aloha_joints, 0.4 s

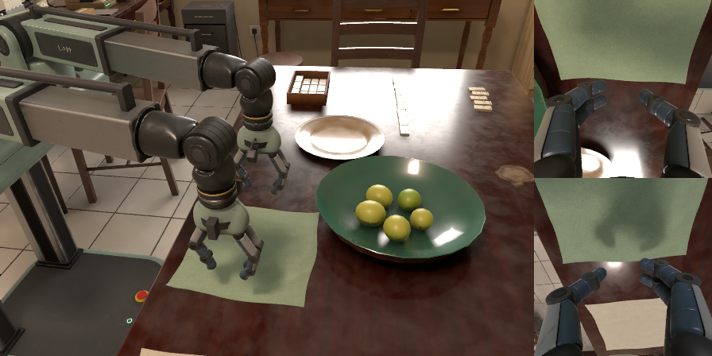R joints 12 89 192 0 -89 -9, 651 -294 78, 1 0 -100, 100 -5 1, 46, tips 0 -32 146, 12 31 146, -12 31 146. L joints -20 89 231 0 -90 17, 661 -48 75, -1 1 -100, -100 4 1, 45, tips 0 32 145, 12 -31 147, -12 -31 147. Torso joints 579. Camera 837 -791 629, -17 80 -58, 98 18 -5
[-0.343, 1.556, 0.231, -0.002, -1.566, 0.300, 0.36, 0.000, 0.032, 0.145, 0.012, -0.031, 0.147, -0.012, -0.031, 0.147, 0.205, 1.561, 0.192, 0.005, -1.556, -0.151, 0.36, 0.000, -0.032, 0.146, 0.012, 0.031, 0.146, -0.012, 0.031, 0.146, 0.579]

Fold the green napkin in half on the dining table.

[-0.366, 1.483, 0.239, -0.002, -1.482, 0.324, 0.36, 0.000, 0.032, 0.145, 0.012, -0.031, 0.148, -0.012, -0.031, 0.147, 0.185, 1.479, 0.198, 0.000, -1.481, -0.140, 0.37, 0.000, -0.032, 0.146, 0.012, 0.031, 0.146, -0.012, 0.031, 0.146, 0.579]
